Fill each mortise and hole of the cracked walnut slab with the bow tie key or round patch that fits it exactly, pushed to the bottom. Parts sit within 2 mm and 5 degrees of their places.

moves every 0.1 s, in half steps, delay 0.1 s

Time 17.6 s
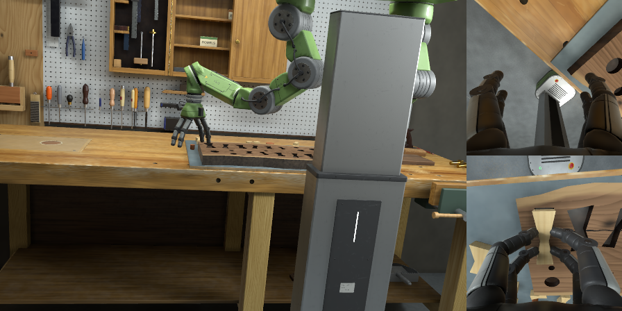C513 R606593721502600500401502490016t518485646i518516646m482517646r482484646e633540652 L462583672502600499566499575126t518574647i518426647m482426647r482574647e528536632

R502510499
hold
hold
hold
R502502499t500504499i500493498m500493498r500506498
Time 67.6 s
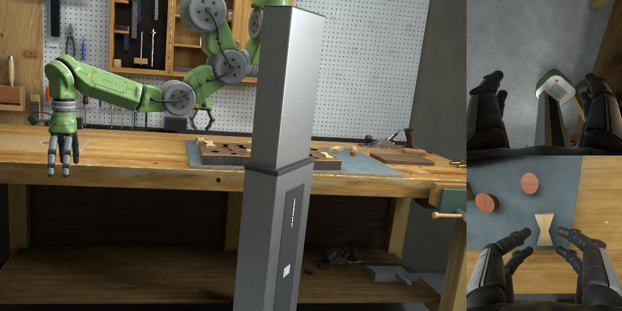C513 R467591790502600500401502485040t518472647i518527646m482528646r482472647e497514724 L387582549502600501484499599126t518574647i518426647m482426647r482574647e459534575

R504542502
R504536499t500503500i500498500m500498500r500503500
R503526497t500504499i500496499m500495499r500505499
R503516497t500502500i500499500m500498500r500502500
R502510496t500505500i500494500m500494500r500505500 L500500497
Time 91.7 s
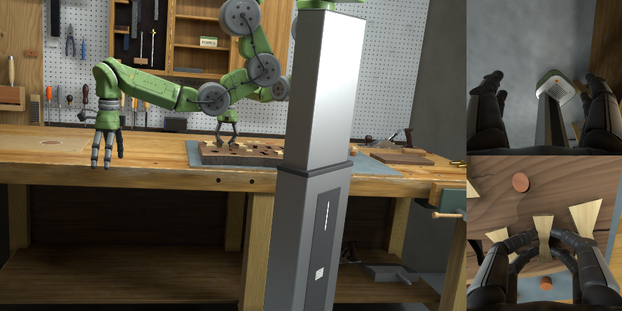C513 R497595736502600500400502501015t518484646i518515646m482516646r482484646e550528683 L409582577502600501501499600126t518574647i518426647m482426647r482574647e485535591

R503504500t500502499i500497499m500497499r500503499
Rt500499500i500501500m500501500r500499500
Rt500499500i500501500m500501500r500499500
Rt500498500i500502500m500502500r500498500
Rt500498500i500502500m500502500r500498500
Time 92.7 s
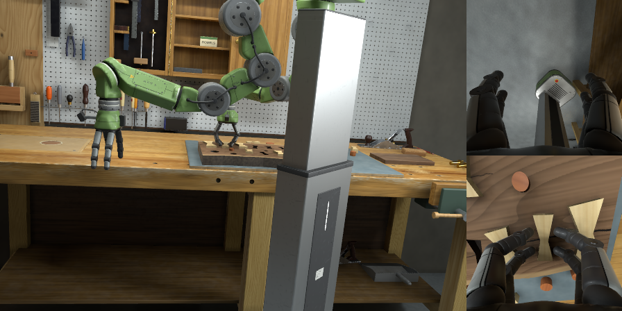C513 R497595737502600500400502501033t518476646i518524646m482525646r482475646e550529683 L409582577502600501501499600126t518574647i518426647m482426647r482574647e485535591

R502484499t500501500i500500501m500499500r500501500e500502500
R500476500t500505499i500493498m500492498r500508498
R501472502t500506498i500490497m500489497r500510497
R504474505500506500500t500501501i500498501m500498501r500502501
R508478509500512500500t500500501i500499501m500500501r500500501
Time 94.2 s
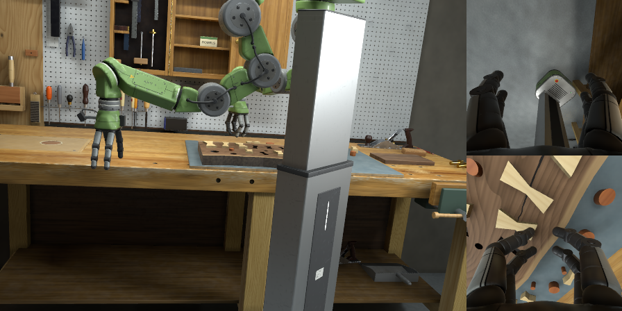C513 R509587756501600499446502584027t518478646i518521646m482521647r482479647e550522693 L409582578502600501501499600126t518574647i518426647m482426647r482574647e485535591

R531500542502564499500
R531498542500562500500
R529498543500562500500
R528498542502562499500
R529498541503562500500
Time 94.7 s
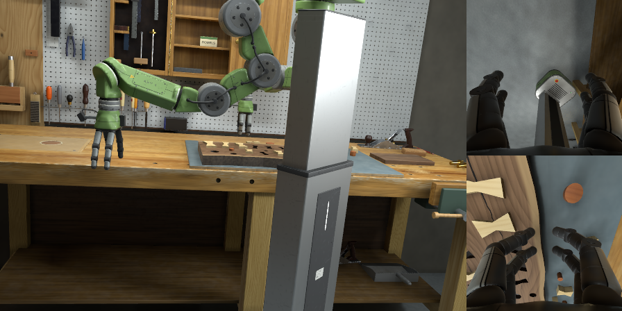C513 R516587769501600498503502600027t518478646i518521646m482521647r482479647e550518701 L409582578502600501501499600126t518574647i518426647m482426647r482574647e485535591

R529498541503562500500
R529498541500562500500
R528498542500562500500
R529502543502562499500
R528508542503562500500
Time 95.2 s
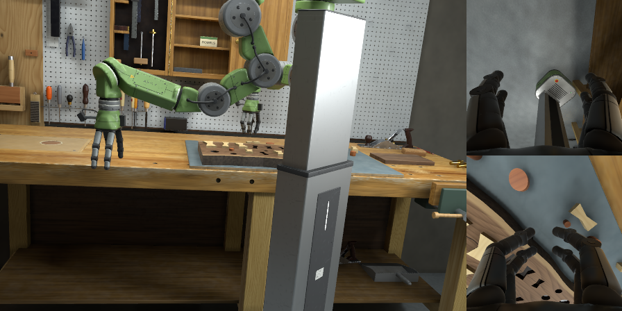C513 R523587782500600497559502581027t518478646i518521646m482521647r482479647e550514711 L409582578502600501501499600126t518574647i518426647m482426647r482574647e485535591

R527512538503554500500
R522516531502544499500
R515516521500532500500
R510514512501520502500
R505508503503510500500
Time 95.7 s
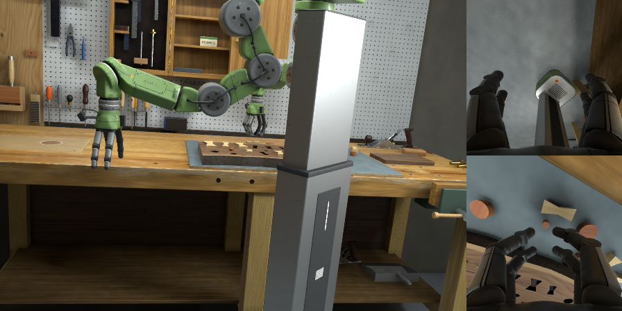C513 R528591790499600497584502554027t518478646i518521646m482521647r482479647e551513717 L409582578502600501501499600126t518574647i518426647m482426647r482574647e485535591

Re500542494
R500498497
hold
hold
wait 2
R500498497
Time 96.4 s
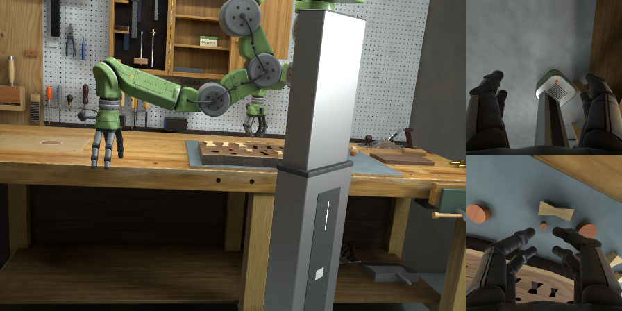C513 R528592790499600498585501552027t518478646i518521646m482521647r482479647e551514717 L409582578502600501501499600126t518574647i518426647m482426647r482574647e485535591

hold
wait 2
R503518495
R503536492
R505542493
R503540497
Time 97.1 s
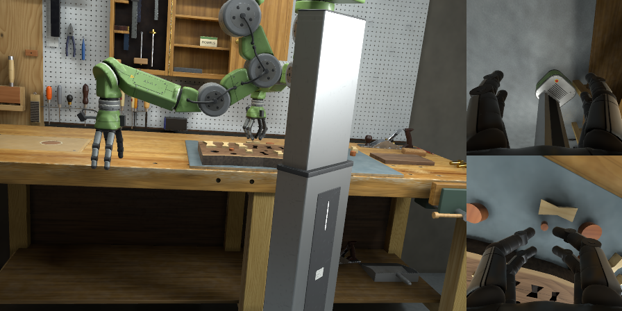C513 R529596789499600498585502552027t518478646i518521646m482521647r482479647e551515717 L409582578502600501501499600126t518574647i518426647m482426647r482574647e485535591

R503530497
R502518496
R500508497
hold
hold
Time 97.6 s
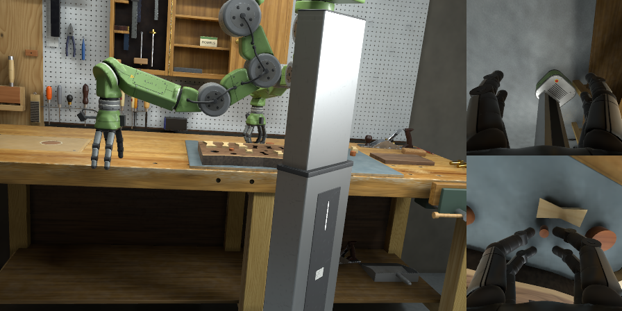C513 R529603789499600498585501552027t518478646i518521646m482521647r482479647e551518718 L409582578502600501501499600126t518574647i518426647m482426647r482574647e485535591

R502498499
hold
R504498499
Rt500502500i500498500m500497500r500503500e502506499
R503498497t500504500i500495500m500494500r500505500
Rt500504500r500505500
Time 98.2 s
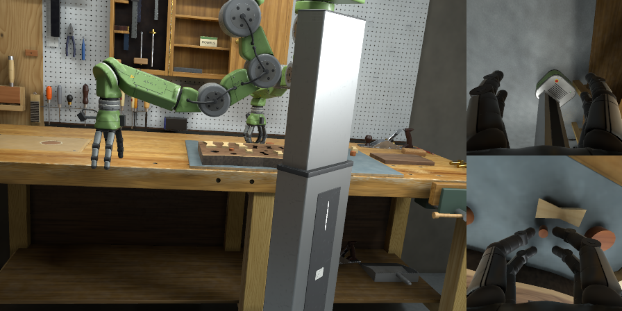C513 R529603789499600499585501552025t518479646i518520646m482520647r482480647e551519718 L409582578502600501501499600126t518574647i518426647m482426647r482574647e485535591

Rt500504500i500495500m500494500r500505500
Rt500504500i500495500m500494500r500505500
R502498499t500504500i500495500m500494500r500505500
Rt500504500i500495500r500505500
Rt500501500i500498499m500498499r500502499
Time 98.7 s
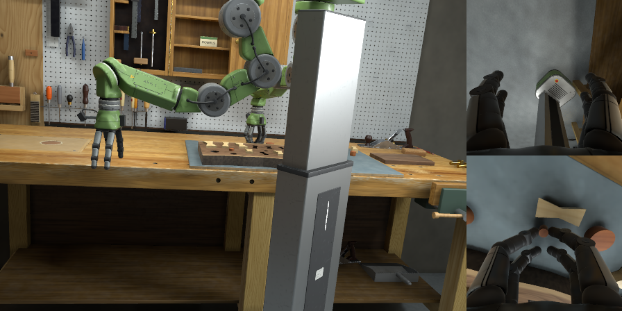C513 R529603789499600499585501552013t518485647i518514647m482511647r482488647e551519718 L409582578502600501501499600126t518574647i518426647m482426647r482574647e485535591

Rt500504498i500493497m500494497r500506497
hold
Rt500506498i500493497m500494498r500505498
Ri500493498
Rm500497499
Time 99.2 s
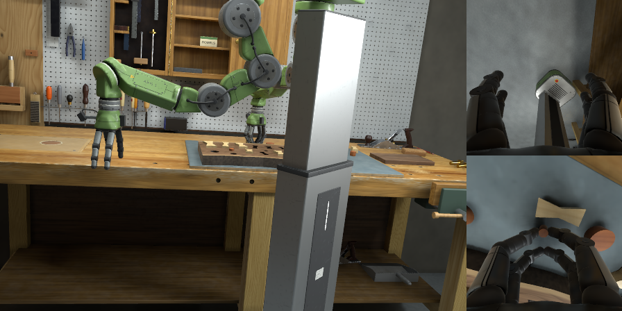C513 R529603789499600498585501552011t518486646i518513646m482506645r482492645e551519718 L409582578502600501501499600126t518574647i518426647m482426647r482574647e485535591

R500494497
R500488497
R502470499
R502452499
R502442499
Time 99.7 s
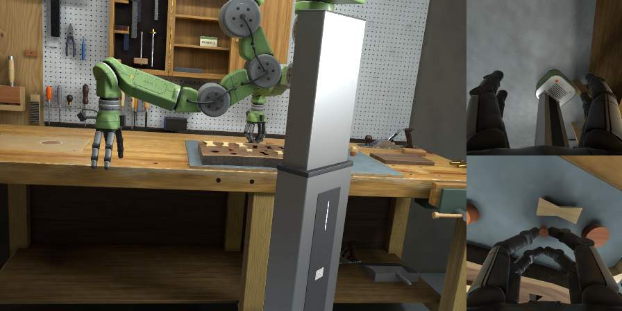C513 R529597789499600499585501552011t518486646i518513647m482506645r482492645e552517716 L409582578502600501501499600126t518574647i518426647m482426647r482574647e485535591

R502444496
R503464497
hold
hold
hold
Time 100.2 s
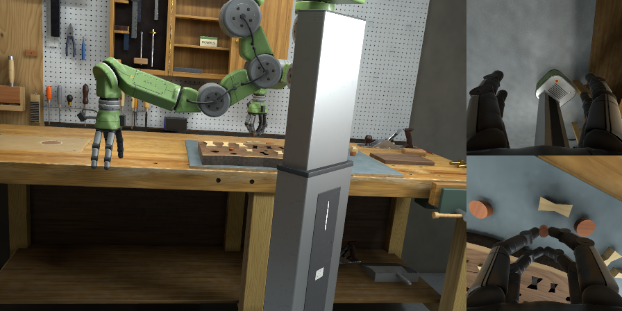C513 R529590789499600499585501552011t518486646i518513647m482506645r482492645e552514715 L409582578502600501501499600126t518574647i518426647m482426647r482574647e485535591

R519492489500490500500e510508487
R540484476500478500500e521522469
R564486461500466500500
R583490453500456500500
R597494444498448501500
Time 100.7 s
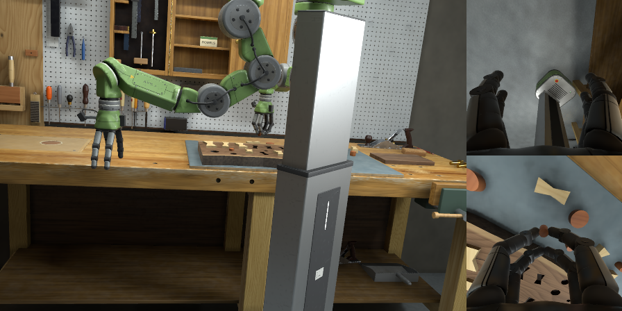C513 R542587782499600499570501571011t518486646i518513647m482506645r482492645e558518705 L409582578502600501501499600126t518574647i518426647m482426647r482574647e485536591

R605498439497442500500
R610498438499440498500
R610498438499438498500
R610500438499438498500
R610500438499440498500
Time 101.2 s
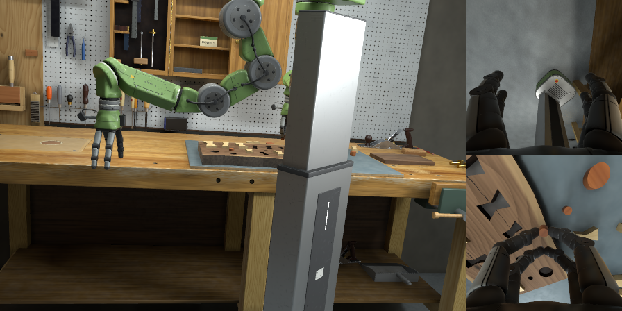C513 R571587764500600499522501598011t518486646i518513647m482506645r482492645e567522687 L409582578502600501501499600126t518574647i518426647m482426647r482574647e485536591

R611502436499440498500
R609506436499440498500
R598508442499446498500
R580510452499456498500
R556512468499468498500
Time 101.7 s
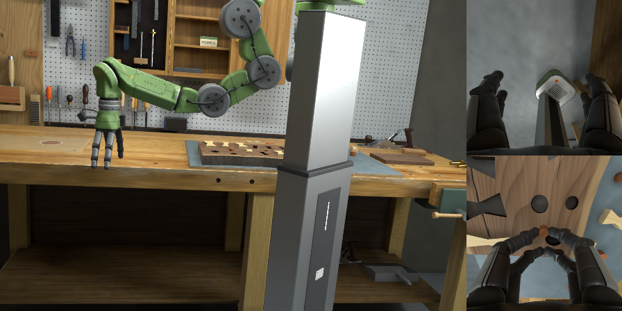C513 R597588747500600499472501596011t518486646i518513647m482506645r482492645e570526677 L409582577502600501501499600126t518574647i518426647m482426647r482574647e485536591

R537510479499480498500
R519504492
R507502496500498497500
hold
hold
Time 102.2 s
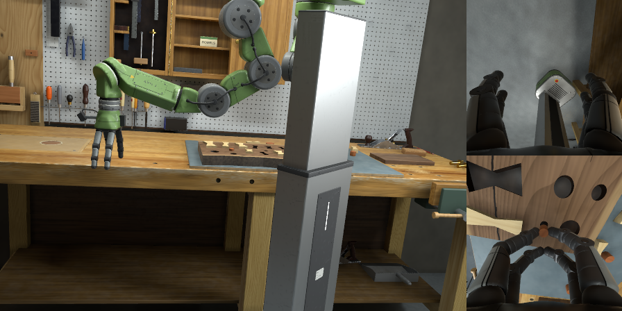C513 R602589744501600499463501593011t518486646i518513647m482506645r482492645e570527676 L409582578502600501501499600126t518574647i518426647m482426647r482574647e485536591

R500510500
R500518500
R500518500
R500516500
R502514499
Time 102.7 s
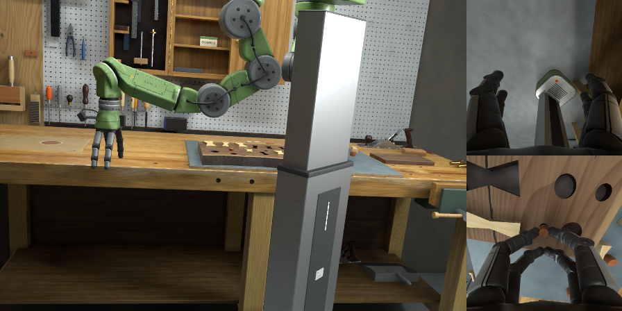C513 R602593745501600499463501593011t518486646i518513647m482506645r482492645e570528676 L409582578502600501501499600126t518574647i518426647m482426647r482574647e485536591

R500510497
R500506497
R500502500
hold
hold
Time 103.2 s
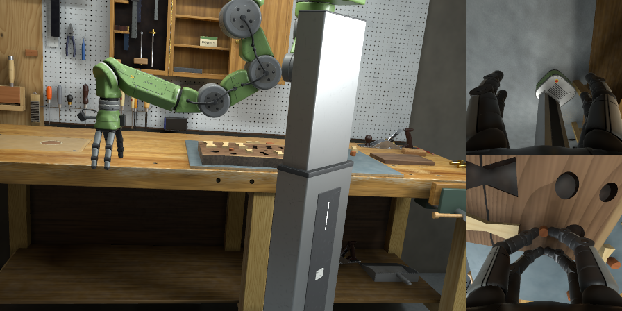C513 R602595745502600499463501593011t518486646i518513647m482506645r482492645e570529676 L409582578502600501501499600126t518574647i518426647m482426647r482574647e485536591

R502502499t500503499i500494498m500498499r500502499
R502504499t500501500i500498500m500499500r500501500
Rt500499500i500501500m500501500r500499500
Rt500499500i500502500
Rt500498500i500503500m500502500r500498500
Rt500497500i500503500m500503500r500497500
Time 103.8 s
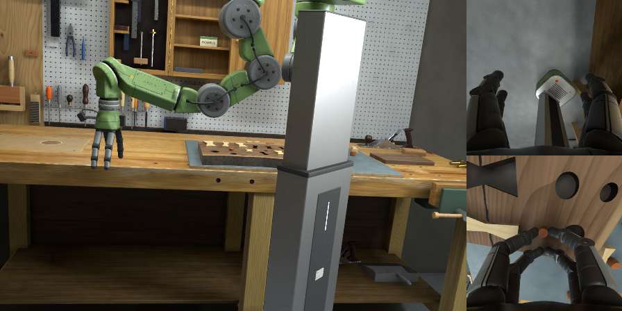C513 R602595745502600499463501593013t518485647i518514647m482507645r482491645e570529676 L409582577502600501501499600126t518574647i518426647m482426647r482574647e485536591

Rt500494500i500507500m500508500r500492500
Rt500492500i500509500m500511501r500491501
Rt500492500m500510501r500492501
R502500499t500494500i500506500m500507501r500495501e500506500
R502492499t500496500i500504501r500497501e500506500
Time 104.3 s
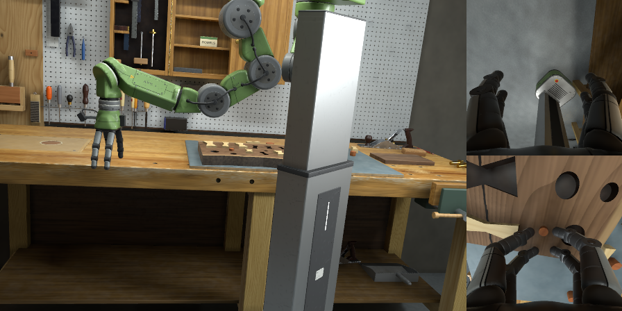C513 R602595745502600499463501593030t518476646i518522646m482519646r482481646e570530676 L409582577502600501501499600126t518574647i518426647m482426647r482574647e485536591

R500484500t500499500i500501500m500501500r500499500
R500476500t500505499i500493499m500494499r500505499
R500472500t500506499m500494498r500506498
R501474507498496501500t500503499i500496499m500498499r500502499
R504478520498490501500t500498501i500504501m500506501r500494501
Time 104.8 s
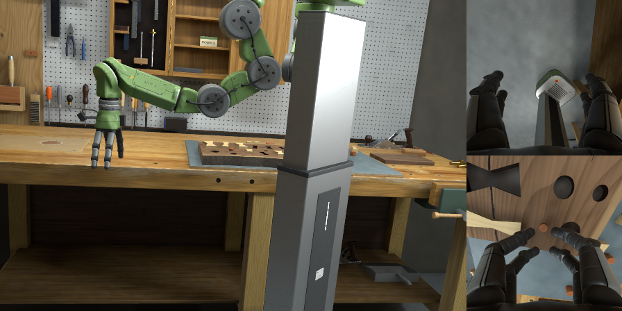C513 R602590745502600499463501593023t518479645i518518645m482515645r482485645e570529676 L409582578502600501501499600126t518574647i518426647m482426647r482574647e485536591

R508484540500480500500t500495501i500508501m500510502r500490502
R511490562500472500500m500509501
R511494583500462500500r500495501
R511496596500456500500
R512496603502454499500
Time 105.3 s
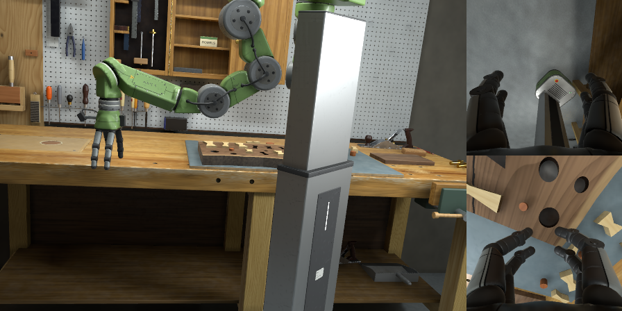C513 R604587761502600498440502580035t518474646i518525646m482525646r482475647e575527689 L409582577502600501501499600126t518574647i518426647m482426647r482574647e485536590

R512498606503452500500
R513500605503450500500
R512504600503452500500
R510510589503458500500
R510516576504464499500
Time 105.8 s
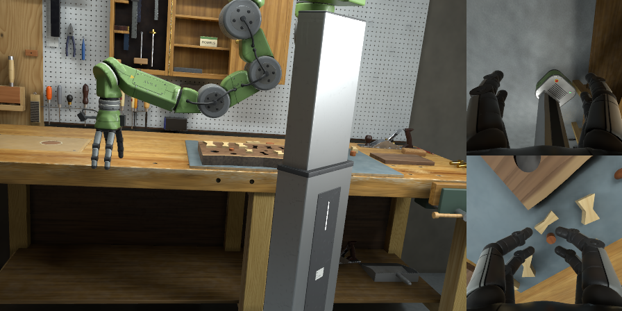C513 R609588789501600498412502547035t518474646i518526646m482526646r482475647e583522716 L409582578502600501501499600126t518574647i518426647m482426647r482574647e485536590

R507518552504476499500
R505516530504486499500
R502510511503492497500
hold
hold
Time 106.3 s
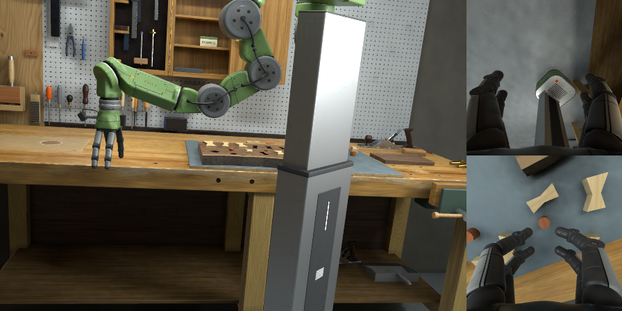C513 R610592799502600500405502531035t518474646i518526646m482526646r482475647e586517729 L409582578502600501501499600126t518574647i518426647m482426647r482574647e485536590

hold
R500518497e503492503
R499536496
R499542496
R499540496t500502500i500498500m500498500r500502499
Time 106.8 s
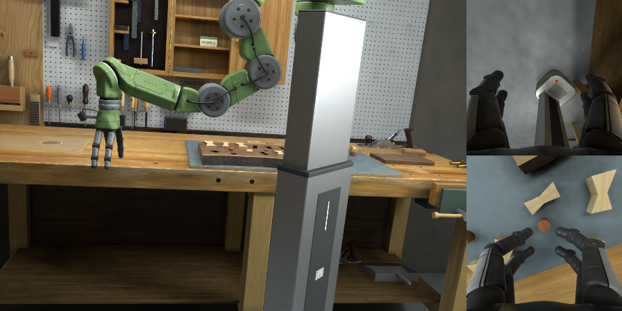C513 R610598799502600500405502531035t518474646i518526646m482526646r482475647e586518730 L409582578502600501501499600126t518574647i518426647m482426647r482574647e485535591

R499528498i500496500m500497500r500505499
R500518497t500504499i500493499m500494499r500508498
R500506497t500500501i500499500m500500501r500500501
Rt500500501m500500501r500498501
hold
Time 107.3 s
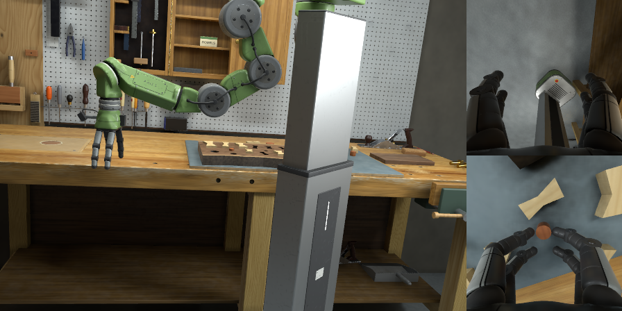C513 R610603799502600500405502531030t518476647i518522646m482523647r482478647e586519730 L409582578502600501501499600126t518574647i518426647m482426647r482574647e485535591

Rt500505500i500496501m500495500r500505500
Rt500506500m500494500r500505500
Rt500506500i500495500m500494500r500505500
R500498497t500506500i500494500m500494500r500505500
Rt500503498i500494498m500496498r500504498
Rt500504498i500492497m500495498r500506498
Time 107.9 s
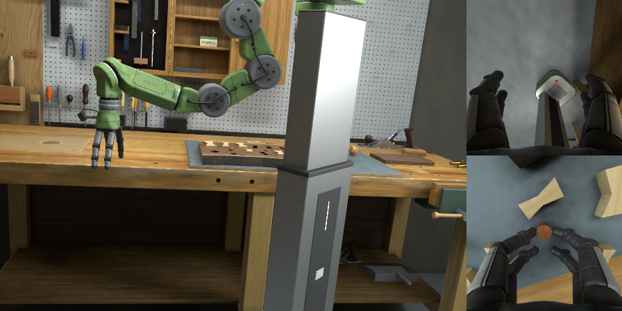C513 R610603799502600500405502531020t518483648i518519648m482516647r482484647e586519730 L409582578502600501501499600126t518574647i518426647m482426647r482574647e485535591

Rr500504498
Rt500508498i500491497m500495499r500505499
R500496497
R500492497
R500478497
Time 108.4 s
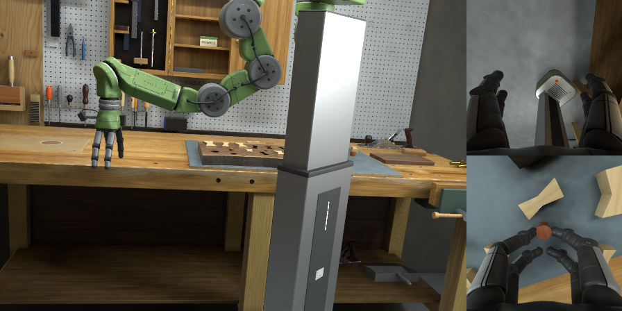C513 R610603799502600500405502531019t518483647i518518647m482509645r482491644e586519730 L409582578502600501501499600126t518574647i518426647m482426647r482574647e485535591

R500458497
R499446496
R500440497
R500452497
R500476497
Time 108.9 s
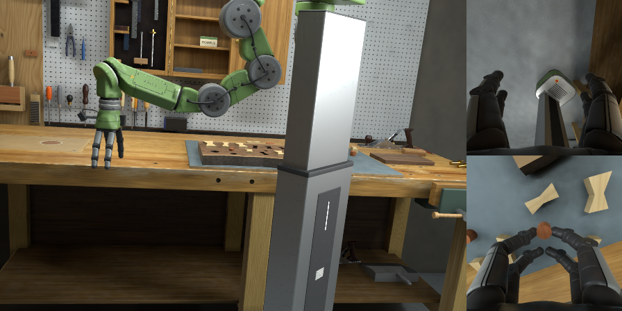C513 R610591799503600501405502531019t518483647i518518647m482509644r482491644e586516728 L409582578502600501501499600126t518574647i518426647m482426647r482574647e485535591

hold
hold
R490492485e494496487
R476486468500496500500
R461488452501492502500
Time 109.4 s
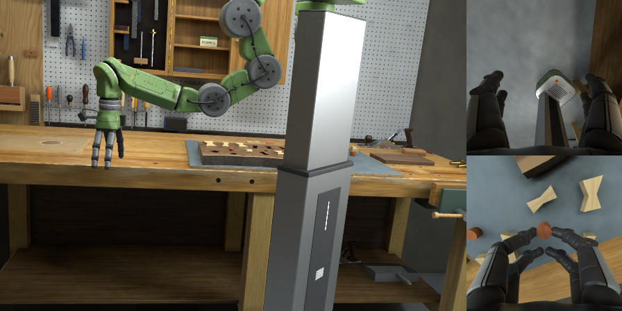C513 R608588797502600500405502531019t518483647i518518647m482509644r482491644e584515724 L409582578502600500501500600126t518574647i518426647m482426647r482574647e485534591

R450490438498490501500
R440490427498490501500
R435496421498488501500
R433502418498488501500
R435506421498488501500
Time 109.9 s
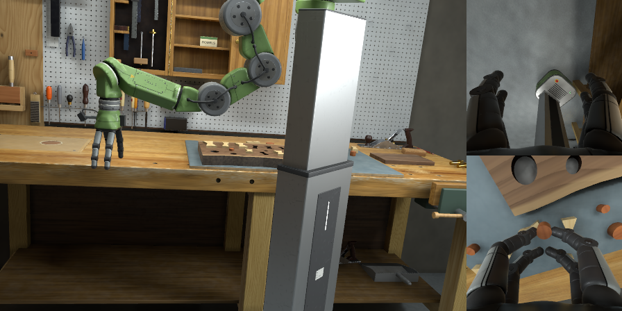C513 R595587782502600501403502522019t518483647i518518647m482509644r482491644e576522708 L409582578502600501501499600126t518574647i518426647m482426647r482574647e485534591

R442508429498488501500
R451510439498490501500
R465512459498494501500
R478512474
R490508488498498501500
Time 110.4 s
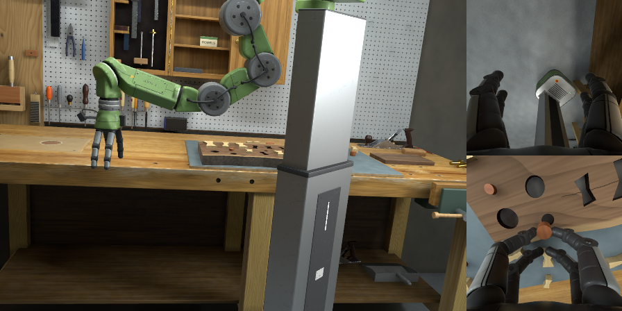C513 R580589765502600501401502513019t518483647i518518647m482509644r482491644e569526689 L409582577502600501501499600126t518574647i518426647m482426647r482574647e485534591

R499502496
hold
hold
R502508499
R502514499
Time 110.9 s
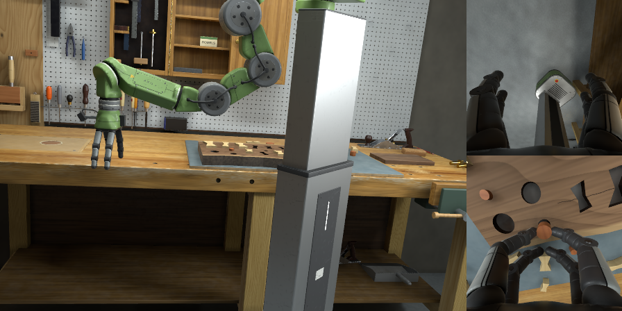C513 R579590764502600501401502512019t518483647i518518647m482509644r482491644e569526689 L409582578502600501501499600126t518574647i518426647m482426647r482574647e485534591

R502516499
R503514500
R503512500
R502510499
R500506497
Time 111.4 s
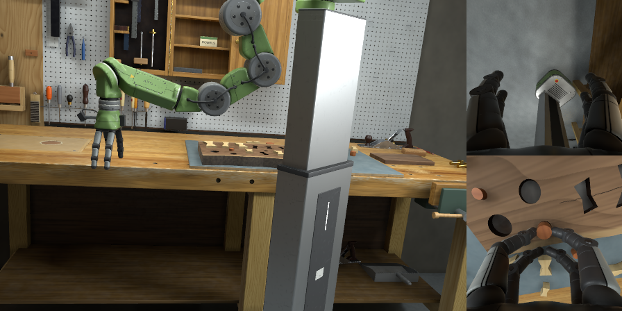C513 R579594764502600501401501512019t518483647i518518647m482509644r482491644e569527689 L409582578502600501501499600126t518574647i518426647m482426647r482574647e485534591

hold
hold
hold
R502502499t500503499i500495499
R500504500t500499500i500499500
Ri500501500m500501500r500499500
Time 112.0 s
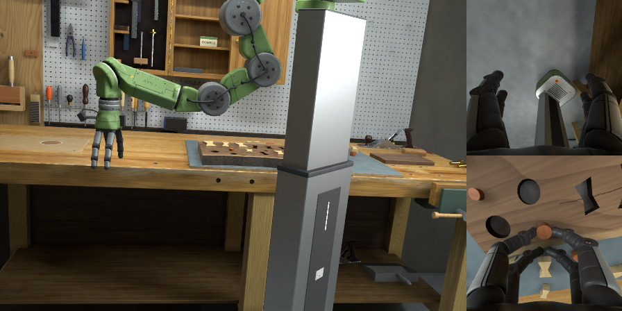C513 R579595764502600501401501512020t518483647i518518647m482509644r482491644e569528689 L409582578502600501501499600126t518574647i518426647m482426647r482574647e485534591

Rt500499500i500502500m500502500r500498500
Rt500498500i500503500m500503500r500497500
Rt500497500i500504500m500504500r500496500
Rt500491500i500510500m500512501r500488501
Rt500491500i500510500m500512502r500488502
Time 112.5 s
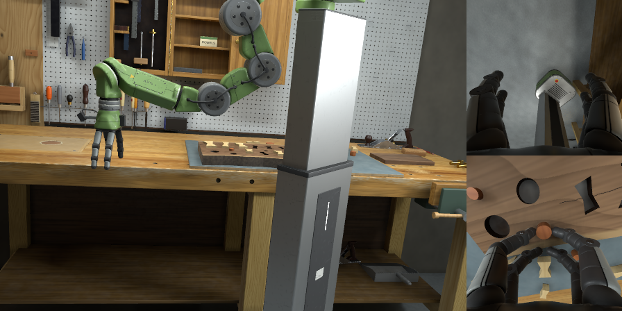C513 R579595764502600501401501512024t518480647i518520647m482512644r482489644e569528689 L409582578502600501501499600126t518574647i518426647m482426647r482574647e485534591

Rt500492500i500509500m500510502r500490502
Rt500496499i500507500m500506501r500494501
R502494499
R502484499t500501499i500501500
R502474499t500501500i500497500m500498500r500502500
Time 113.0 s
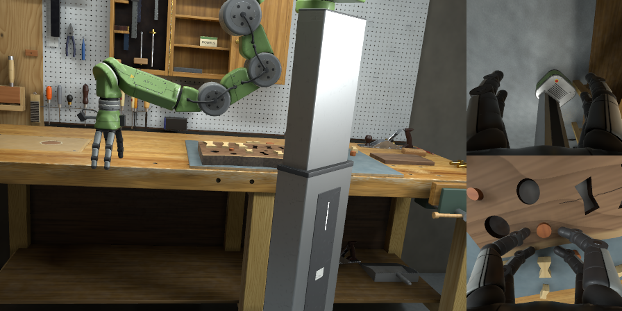C513 R579595764501600500401501512044t518471646i518531646m482524646r482475646e569528689 L409582578502600501501499600126t518574647i518426647m482426647r482574647e485534591

R500472500t500504500i500493499m500497499r500503499
R495474507t500499501i500500501m500503500r500497500
R489476515t500500501i500500501
R476482531
R461490549500502500500
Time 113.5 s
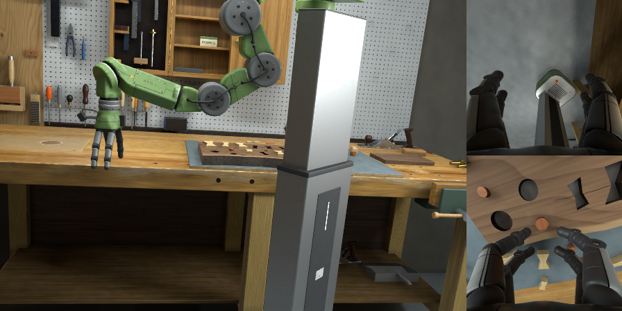C513 R577588767502600501401502513041t518472647i518529647m482526646r482474646e568525693 L409582577502600501501499600126t518574647i518426647m482426647r482574647e485534591

R448494565
R439496579
R434500583501502502500
R434504580
R441510569
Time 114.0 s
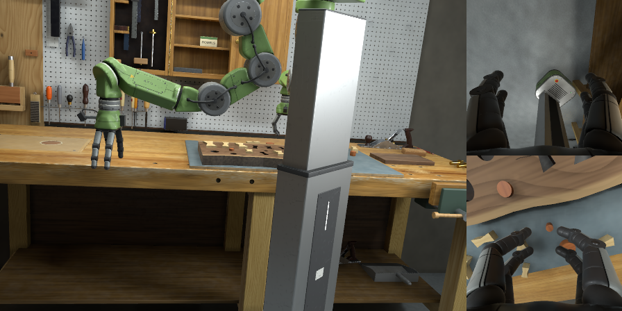C513 R563587784502600500401502514040t518472647i518528647m482527646r482473646e565521709 L409582578502600501501499600126t518574647i518426647m482426647r482574647e485534591

R452512557503502500500
R467514541
R481514524
R492510509
R498502501
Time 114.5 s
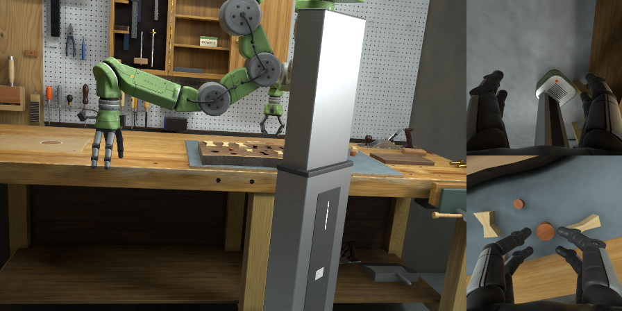C513 R552592799502600500401502515040t518472647i518528647m482527646r482473646e559516725 L409582578502600501501499600126t518574647i518426647m482426647r482574647e485534591

hold
hold
R502518499
R502536499
R500542497
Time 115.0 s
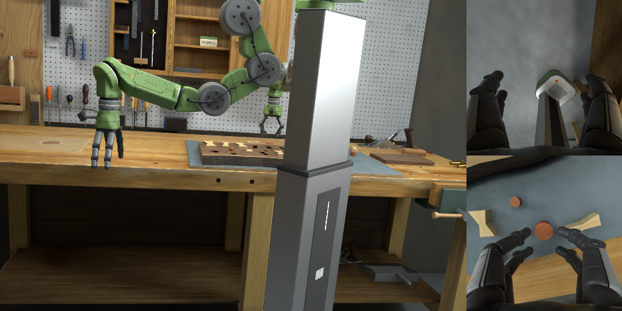C513 R552595799502600500401502515040t518472647i518528647m482527646r482473646e559518726 L409582578502600501501499600126t518574647i518426647m482426647r482574647e485534591

R502536499t500502499i500497499m500498500r500502500
R503526497t500504499i500494498m500496499r500504499
R502516496t500503500i500497500m500498500r500501500
R500508497t500507500i500494500m500494500r500506500
R500504497t500511501i500490501m500490501r500510501
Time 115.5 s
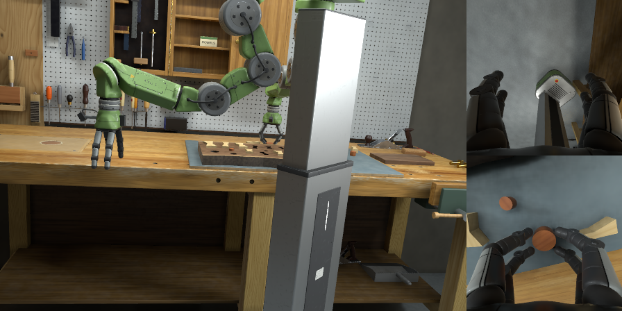C513 R552602799502600500401501515033t518475646i518524646m482525646r482475646e559519727 L409582578502600501501499600126t518574647i518426647m482426647r482574647e485534591

Rt500510500i500489500m500489500r500511500
R500500497t500500499i500495500m500501500r500504500
Rt500503498i500496498m500495498r500503498
Rt500507497i500491496m500490496r500508496
R502496499t500511497i500487495m500485495r500513495
